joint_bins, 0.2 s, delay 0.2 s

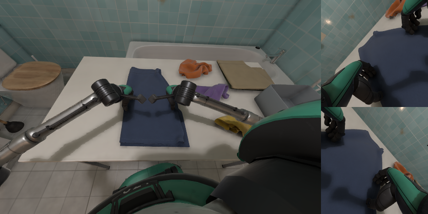R joints 18 52 -35 135 13 -89 61, 415 -209 18, 0 -9 -100, 98 -18 2, 52, tips 15 13 124, 21 80 125, 4 80 125, -13 81 122, -27 83 109. L joints 57 29 -70 110 27 -76 45, 477 -7 18, 4 7 -100, -89 45 0, 52, tips 15 -13 124, 21 -80 125, 4 -80 125, -13 -81 122, -28 -83 109. Torso joints 230. Base. Head -20 49. Camera 130 -27 468, 51 -23 -83, -34 -94 5

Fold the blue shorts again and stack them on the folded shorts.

128 128 128 128 128 128 128 121 128 132 128 128 124 128 128 124 128 128 124 128 128 123 128 128 128 128 128 128 128 128 121 128 125 128 128 133 128 128 132 128 128 132 128 128 132 128 128 128 128 128 128 128
